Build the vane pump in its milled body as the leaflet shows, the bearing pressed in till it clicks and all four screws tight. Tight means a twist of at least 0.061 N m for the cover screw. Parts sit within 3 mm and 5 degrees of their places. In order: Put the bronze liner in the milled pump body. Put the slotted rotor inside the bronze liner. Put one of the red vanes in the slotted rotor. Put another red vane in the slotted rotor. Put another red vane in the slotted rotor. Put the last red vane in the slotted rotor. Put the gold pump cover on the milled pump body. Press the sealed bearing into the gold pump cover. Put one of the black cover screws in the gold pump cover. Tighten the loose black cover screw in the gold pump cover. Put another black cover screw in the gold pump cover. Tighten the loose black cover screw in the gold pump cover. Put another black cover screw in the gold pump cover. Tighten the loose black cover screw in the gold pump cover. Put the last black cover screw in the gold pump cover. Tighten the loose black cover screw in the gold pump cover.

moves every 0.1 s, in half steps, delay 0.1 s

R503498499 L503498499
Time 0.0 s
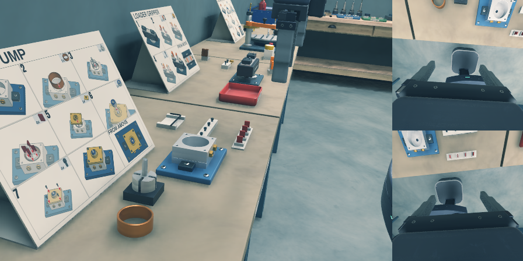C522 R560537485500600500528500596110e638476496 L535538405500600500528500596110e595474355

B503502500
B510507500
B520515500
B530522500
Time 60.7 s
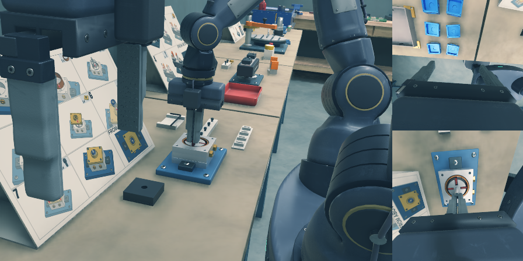C522 R503589453500600500597500475003e558479474 L483537320500600500527500596110e561477313

R502506501e496504507
R502502501
hold
hold
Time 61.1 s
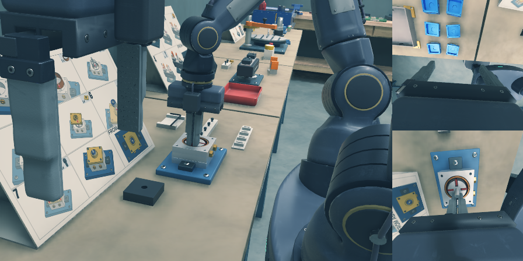C522 R503591453500600500597500475003e557480475 L483537320500600500527500596110e561477313

R503500499499500502515
R503498499499500502509
hold
hold
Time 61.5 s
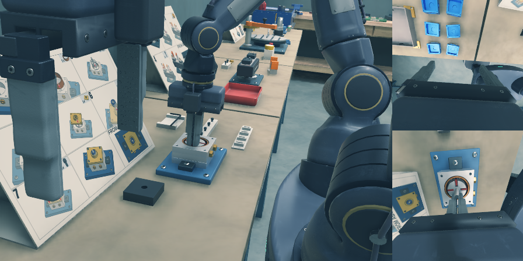C522 R503591453500600499597500475004e558480475 L483537320500600500527500596110e561477313

hold
hold
hold
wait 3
R501480503500498500505
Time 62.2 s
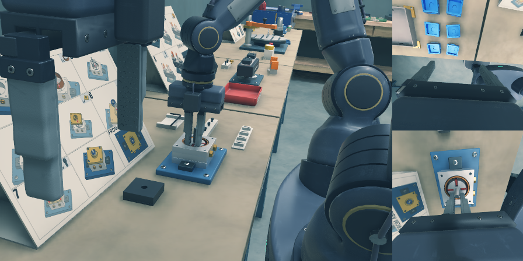C522 R503591453500600499597500475012e558480475 L483537320500600500527500596110e561477313

R500458504502494501511
R498432511504488500500
R497410517504482500521
R490400520502478501500
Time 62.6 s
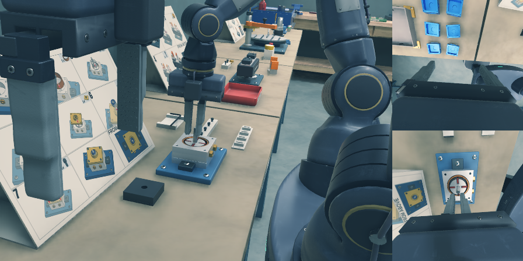C522 R502580455499600501598501482021e567477474 L483537320500600500527500596110e561477313

R486402522503478499515
R486402527504478500500
R485402528504476500510
R483402536504476500500
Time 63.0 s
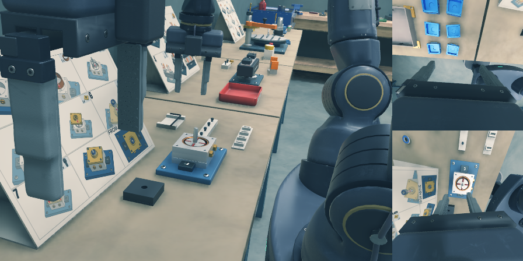C522 R500561459498600503600502496044e573476474 L483537320500600500527500596110e561477313

R476404544504478500509
R468412548504480500500
R464426551504482500507
R462454554504486500500
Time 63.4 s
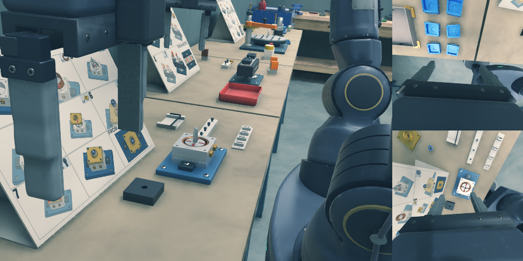C522 R493538469497600506599502515069e572476474 L483537320500600500527500596110e561477313

R461486556502490501507
R462518554502492501500
R468538548502492501504
R476538535502492501500
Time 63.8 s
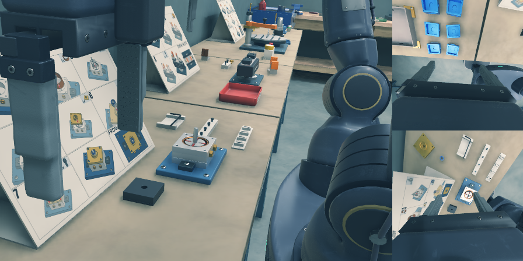C522 R486535479496600506597502522077e567478476 L483537320500600500527500596110e561477313

R485530524502494501505
R484536523502496501500
R477548526502494501510
R468564537502490501500
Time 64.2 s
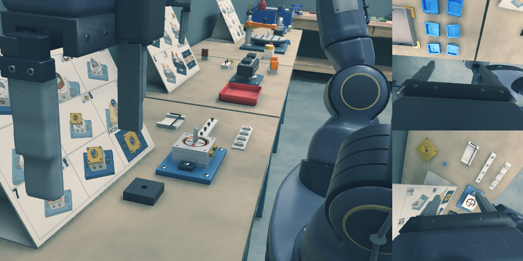C522 R481544486496600507596502527086e562480477 L483537320500600500527500596110e561477313

R463574545502490501509e456528527
R457576547503490502500
R457568544503488502500
R453562542503480502500
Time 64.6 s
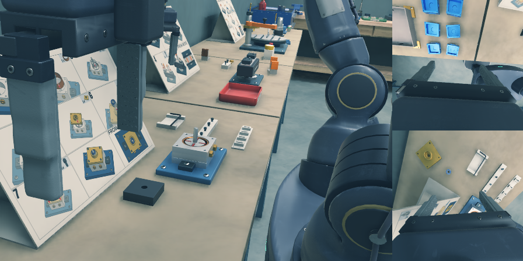C522 R472559495495600508594502534105e552485482 L483537320500600500527500596110e561477313

R450556540503474502500
R447548538505474503500
R448538531506476501504
R459526522503480502500
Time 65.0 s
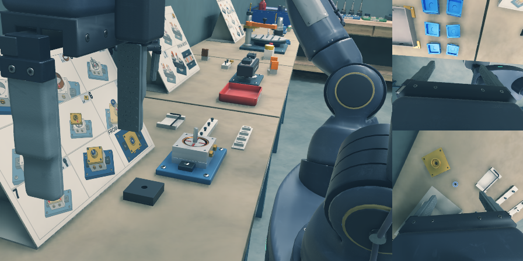C522 R461572504492599510587502550105e541494487 L483537320500600500527500596110e561477313

R467518515503486502500
R465514516503486502500
R455520517503482502504
R441538523503478502504
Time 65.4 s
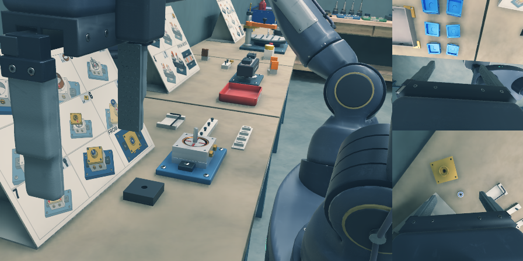C522 R452577508490599511579501561105e533501488 L483537320500600500527500596110e561477313

R433556525503478502497
R439564519503486502500
R451562512
R470548503502500501507
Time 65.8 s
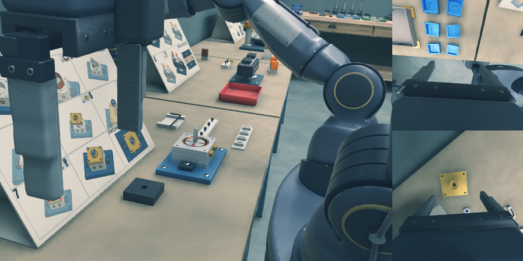C522 R438589513488599511570500572109e520517488 L483537320500600500527500596110e561477313

R486536501
R496516500
hold
hold
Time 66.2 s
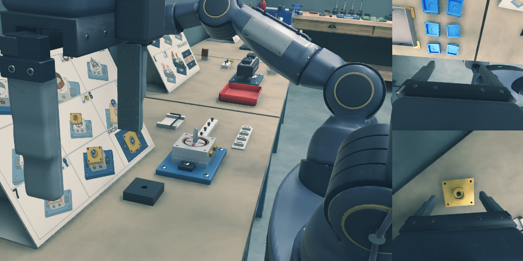C522 R433597513488599512570500572106e515524487 L483537320500600500527500596110e561477313

hold
hold
R502512504
R503526507500498500500
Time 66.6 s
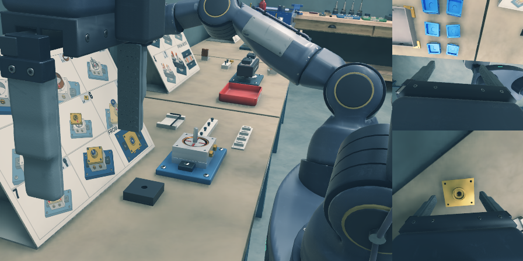C522 R433597513488598512570500572106e515524487 L483537320500600500527500596110e561477313

R504530505
R504528500
R504516498
R503506499
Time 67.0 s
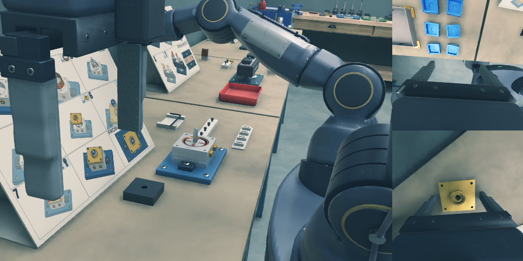C522 R434604514488599512569500572106e515527488 L483537320500600500527500596110e561477313

hold
R503498499500500500460
R503498499500500500460
R503498499500500500460
R503498499500500500460
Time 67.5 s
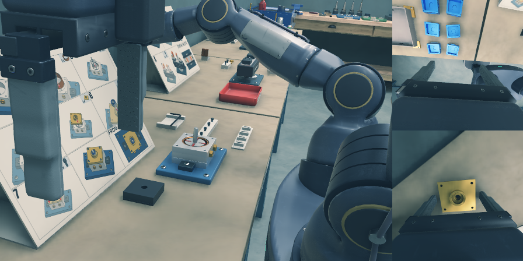C522 R434604514488599512569500572103e515527488 L483537320500600500527500596110e561477313

R503498499500500500460
R503498499499500502490
R503498499499500502490
R502498501500500500490
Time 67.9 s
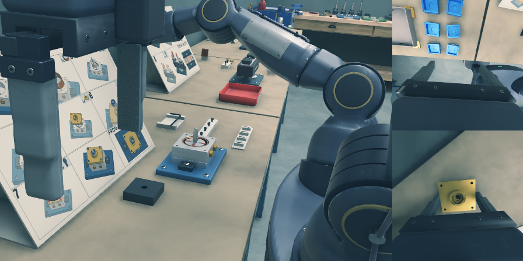C522 R434604514487599512569500572086e515527488 L483537320500600500527500596110e561477313

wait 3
R503498499
hold
hold
R505478499
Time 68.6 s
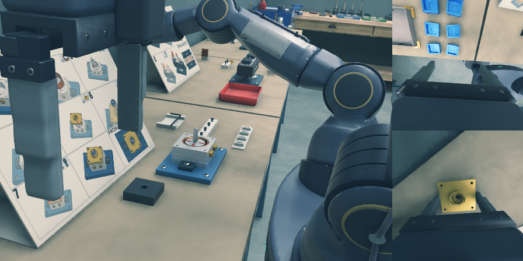C522 R434604514488599512569500572086e515527488 L483537320500600500527500596110e561477313

R508454498
R512428496e517468503
R516412496
R518402497
